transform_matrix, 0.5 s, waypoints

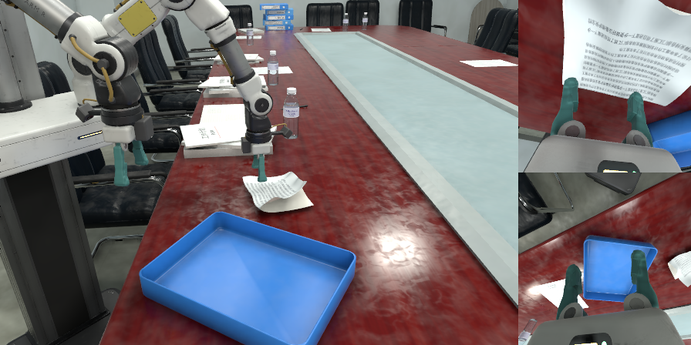R 399 49 231, 0 -1 -100, -59 81 0, 72. L 340 441 65, 0 0 -100, 81 -58 0, 72. Camera 1015 -258 535, -62 65 -44, 72 69 -2
right matrix: -0.808 -0.590 -0.003 0.399 -0.590 0.808 -0.005 0.049 0.005 -0.003 -1.000 0.231; gripper: 0.072
left matrix: 0.581 0.814 -0.002 0.340 0.814 -0.581 0.001 0.441 -0.001 -0.003 -1.000 0.065; gripper: 0.072

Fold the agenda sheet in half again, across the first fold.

right matrix: -0.808 -0.590 -0.003 0.399 -0.590 0.808 -0.005 0.049 0.005 -0.003 -1.000 0.230
left matrix: 0.580 0.814 -0.003 0.368 0.814 -0.580 0.001 0.424 -0.001 -0.003 -1.000 0.059
